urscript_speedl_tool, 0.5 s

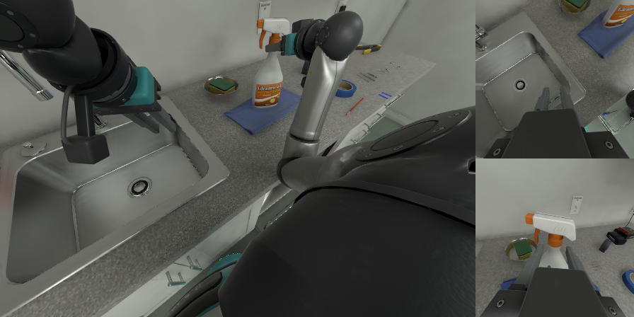R 117 175 537, -24 35 90, 96 -1 26, 46. L -149 214 239, -3 89 46, 99 -1 10, 22. Camera 391, 0 80 60, 100 0 0

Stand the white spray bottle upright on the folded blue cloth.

speedl(in_tool([0.000, -0.002, 0.003, 0.00, 0.00, 0.00]), a=5) # right
rq_move(108) # right
speedl(in_tool([0.039, 0.001, -0.076, 0.00, 0.00, 0.00]), a=5) # left
rq_move(186) # left
